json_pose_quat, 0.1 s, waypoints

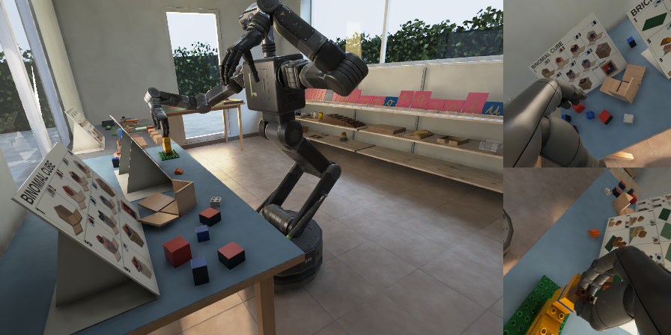R 483 -329 871, 4 5 -100, 2 100 5, 10, tips 16 34 124, 23 60 125, 6 58 126, -10 43 56, -22 42 50. L 375 342 1127, 1 0 -100, -100 0 -1, 96, tips 15 12 123, 21 -106 124, 4 -106 125, -13 -107 122, -28 -104 102. Base. Camera 793 1080 1146, -48 -81 -34, -85 53 -6
{"right": {"position": [0.483, -0.329, 0.871], "rotation": [0.020, 0.012, 0.999, 0.025], "gripper": 0.010, "thumb": [0.016, 0.034, 0.124], "index": [0.023, 0.060, 0.125], "middle": [0.006, 0.058, 0.126], "ring": [-0.010, 0.043, 0.056], "little": [-0.022, 0.042, 0.050]}, "left": {"position": [0.375, 0.342, 1.127], "rotation": [0.003, -0.708, 0.707, -0.001], "gripper": 0.096, "thumb": [0.015, 0.012, 0.123], "index": [0.021, -0.106, 0.124], "middle": [0.004, -0.106, 0.125], "ring": [-0.013, -0.107, 0.122], "little": [-0.028, -0.104, 0.102]}, "base": [0.000, 0.000, 0.000]}

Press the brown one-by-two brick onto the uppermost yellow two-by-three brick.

{"right": {"position": [0.485, -0.330, 0.870], "rotation": [0.019, 0.012, 0.999, 0.026], "gripper": 0.000, "thumb": [0.018, 0.058, 0.114], "index": [0.022, 0.049, 0.121], "middle": [0.005, 0.045, 0.119], "ring": [-0.010, 0.043, 0.055], "little": [-0.021, 0.041, 0.051]}, "left": {"position": [0.376, 0.342, 1.127], "rotation": [0.000, -0.707, 0.707, 0.000]}}
